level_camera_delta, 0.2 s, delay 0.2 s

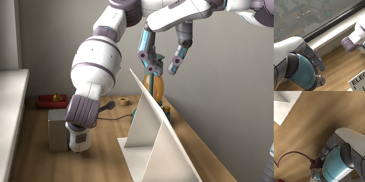R -200 532 1211, -38 13 91, 6 99 -11, 11, tips 27 36 153, 23 80 154, 9 55 79. L 67 202 816, -1 99 17, 100 1 3, 10, tips 21 -43 153, 33 -73 155, 9 -73 154. Base. Camera 598, 1 30 95, 100 -3 0

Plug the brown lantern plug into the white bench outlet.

R486500499499500501489t498526492i504475491m500500500 L497502500500500500501t500500500i501500500m500500500 B500500500
